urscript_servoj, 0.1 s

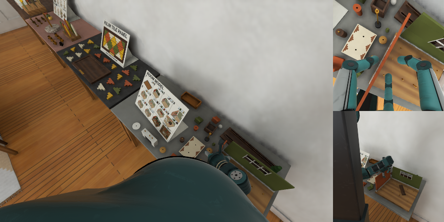R joints 55 -7 113 51 -102 70, 349 -183 166, 38 -14 -91, -49 -87 -7, 51, tips 0 -35 152, 29 16 152, -29 17 152. Torso joints 838. Base. Camera 99 17 921, 54 13 -83, 24 -97 0
servoj([0.9674, -0.1155, 1.9796, 0.8852, -1.7818, 1.2134])
rq_move(168)
set_thumb([0.000, -0.035, 0.152])
set_index([0.029, 0.016, 0.152])
set_middle([-0.029, 0.017, 0.152])
set_torso([0.838])
set_base([0.000, 0.000, 0.0000])

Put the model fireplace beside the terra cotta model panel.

servoj([0.9640, -0.1013, 2.0501, 0.9005, -1.8322, 1.2830])
rq_move(110)
set_thumb([0.000, -0.053, 0.152])
set_index([0.046, 0.026, 0.153])
set_middle([-0.046, 0.027, 0.152])
